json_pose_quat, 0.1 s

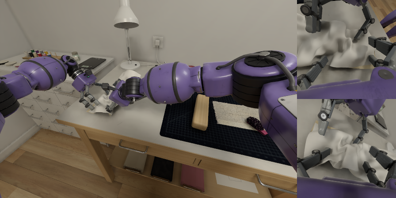R 627 338 32, 37 70 -61, 91 -14 39, 125. L 618 386 16, -10 -71 -70, -99 -1 15, 128. Camera 196 22 429, 75 21 -63, 26 -96 0
{"right": {"position": [0.627, 0.338, 0.032], "rotation": [0.122, -0.626, -0.644, -0.422], "gripper": 0.125}, "left": {"position": [0.618, 0.386, 0.016], "rotation": [0.318, 0.675, -0.627, 0.224], "gripper": 0.128}}

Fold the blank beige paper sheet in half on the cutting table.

{"right": {"position": [0.628, 0.331, 0.053], "rotation": [0.129, -0.630, -0.642, -0.417]}, "left": {"position": [0.618, 0.386, 0.011]}}
